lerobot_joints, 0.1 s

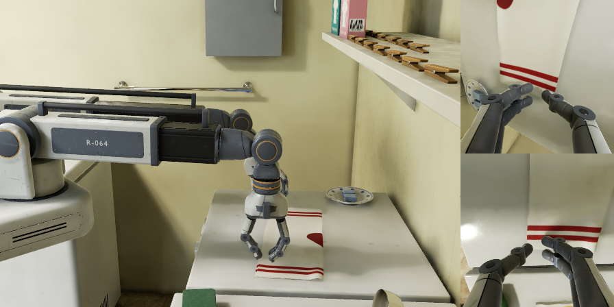R joints 46 88 101 0 -88 -3, 410 -548 50, 0 0 -100, 72 -69 0, 13, tips 0 -16 145, 12 15 147, -12 15 146. L joints -38 87 272 0 -62 -5, 672 -324 47, 33 -26 -91, -66 63 -42, 13, tips 0 15 145, 12 -14 146, -12 -14 146. Torso joints 653. Camera -296 -1256 575, 62 73 -28, 76 -65 -1
{"right_j1.pos": 46.5, "right_j2.pos": 88.1, "right_j3.pos": 100.9, "right_j4.pos": 0.2, "right_j5.pos": -88.1, "right_j6.pos": -2.6, "right_grip.pos": 10, "right_thumb_x.pos": 0.0, "right_thumb_y.pos": -15.5, "right_thumb_z.pos": 145.5, "right_index_x.pos": 11.5, "right_index_y.pos": 14.6, "right_index_z.pos": 146.9, "right_middle_x.pos": -11.5, "right_middle_y.pos": 14.5, "right_middle_z.pos": 146.3, "left_j1.pos": -38.4, "left_j2.pos": 86.5, "left_j3.pos": 271.9, "left_j4.pos": 0.2, "left_j5.pos": -61.6, "left_j6.pos": -4.8, "left_grip.pos": 10, "left_thumb_x.pos": 0.0, "left_thumb_y.pos": 15.4, "left_thumb_z.pos": 145.5, "left_index_x.pos": 11.5, "left_index_y.pos": -14.4, "left_index_z.pos": 146.2, "left_middle_x.pos": -11.5, "left_middle_y.pos": -14.4, "left_middle_z.pos": 146.2, "t1.pos": 652.5}

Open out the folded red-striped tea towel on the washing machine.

{"right_j1.pos": 45.9, "right_j2.pos": 86.7, "right_j3.pos": 102.5, "right_j4.pos": 0.2, "right_j5.pos": -86.7, "right_j6.pos": 2.2, "right_grip.pos": 10, "right_thumb_x.pos": 0.0, "right_thumb_y.pos": -15.2, "right_thumb_z.pos": 144.7, "right_index_x.pos": 11.5, "right_index_y.pos": 14.4, "right_index_z.pos": 146.1, "right_middle_x.pos": -11.5, "right_middle_y.pos": 14.1, "right_middle_z.pos": 146.2, "left_j1.pos": -38.5, "left_j2.pos": 85.6, "left_j3.pos": 269.8, "left_j4.pos": 0.3, "left_j5.pos": -59.9, "left_j6.pos": -9.5, "left_grip.pos": 10, "left_thumb_x.pos": 0.0, "left_thumb_y.pos": 15.7, "left_thumb_z.pos": 145.5, "left_index_x.pos": 11.5, "left_index_y.pos": -14.7, "left_index_z.pos": 146.3, "left_middle_x.pos": -11.5, "left_middle_y.pos": -14.7, "left_middle_z.pos": 146.3, "t1.pos": 652.5}
